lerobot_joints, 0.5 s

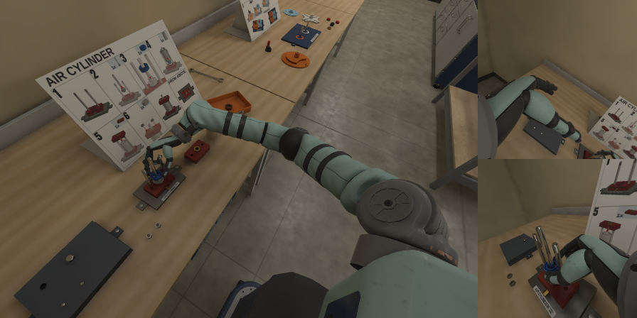R joints 51 47 -32 69 138 -73 17, 574 -162 69, -39 74 -55, 88 47 1, 16, tips 13 19 104, 13 58 105, 6 37 54. L joints 75 73 -26 134 -151 105 -66, 481 153 353, 52 -74 -43, -70 -66 28, 81, tips 13 10 103, 18 -89 104, 3 -89 105. Torso joints 230. Base. Camera 255 17 596, 24 -54 -81, -85 -52 10
{"right_j1.pos": 51.3, "right_j2.pos": 47.0, "right_j3.pos": -31.9, "right_j4.pos": 69.2, "right_j5.pos": 137.8, "right_j6.pos": -73.0, "right_j7.pos": 17.1, "right_grip.pos": 20, "right_thumb_x.pos": 12.6, "right_thumb_y.pos": 19.4, "right_thumb_z.pos": 104.3, "right_index_x.pos": 12.6, "right_index_y.pos": 58.0, "right_index_z.pos": 105.3, "right_middle_x.pos": 5.5, "right_middle_y.pos": 37.4, "right_middle_z.pos": 54.3, "left_j1.pos": 74.8, "left_j2.pos": 72.8, "left_j3.pos": -25.6, "left_j4.pos": 134.1, "left_j5.pos": -150.5, "left_j6.pos": 105.3, "left_j7.pos": -65.5, "left_grip.pos": 100, "left_thumb_x.pos": 12.7, "left_thumb_y.pos": 10.3, "left_thumb_z.pos": 103.3, "left_index_x.pos": 17.8, "left_index_y.pos": -89.0, "left_index_z.pos": 104.3, "left_middle_x.pos": 3.4, "left_middle_y.pos": -89.5, "left_middle_z.pos": 105.3, "t1.pos": 230.0, "forward.pos": 0.0, "left.pos": 0.0, "turn_left.pos": 0.0}

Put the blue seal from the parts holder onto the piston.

{"right_j1.pos": 50.7, "right_j2.pos": 45.8, "right_j3.pos": -31.3, "right_j4.pos": 67.3, "right_j5.pos": 138.6, "right_j6.pos": -73.6, "right_j7.pos": 15.4, "right_grip.pos": 0, "right_thumb_x.pos": 12.8, "right_thumb_y.pos": 24.7, "right_thumb_z.pos": 103.5, "right_index_x.pos": 13.3, "right_index_y.pos": 52.9, "right_index_z.pos": 104.5, "right_middle_x.pos": 5.5, "right_middle_y.pos": 37.4, "right_middle_z.pos": 55.6, "left_j1.pos": 74.8, "left_j2.pos": 72.8, "left_j3.pos": -25.6, "left_j4.pos": 134.0, "left_j5.pos": -150.6, "left_j6.pos": 105.3, "left_j7.pos": -65.6, "left_grip.pos": 100, "left_thumb_x.pos": 12.7, "left_thumb_y.pos": 10.2, "left_thumb_z.pos": 103.3, "left_index_x.pos": 17.8, "left_index_y.pos": -89.0, "left_index_z.pos": 104.3, "left_middle_x.pos": 3.4, "left_middle_y.pos": -89.4, "left_middle_z.pos": 105.3, "t1.pos": 230.0, "forward.pos": 0.1, "left.pos": -0.1, "turn_left.pos": 0.0}
